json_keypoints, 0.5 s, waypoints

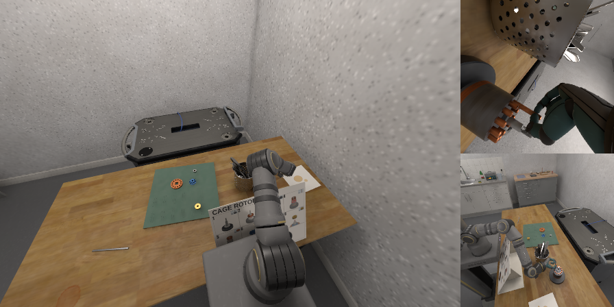R 592 -244 141, 86 -33 -38, 36 93 1, 0, tips 15 31 90, 16 46 92, 6 38 53. Base. Camera 17 134 817, 67 -21 -71, -30 -95 0
{"arm": {"points": [488.4, -204.5, 186.7, 588.2, -253.7, 140.6, 595.5, -235.0, 140.8], "thumb": [15.0, 30.7, 90.4], "index": [15.6, 46.1, 91.7], "middle": [5.6, 37.6, 52.6]}, "base": [0.0, 0.0, 0.000]}

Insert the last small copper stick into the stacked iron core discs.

{"arm": {"points": [488.5, -204.3, 166.3, 588.3, -253.5, 120.3, 595.6, -234.9, 120.5], "thumb": [15.0, 35.8, 87.7], "index": [16.9, 41.3, 89.5], "middle": [5.6, 37.7, 52.6]}}
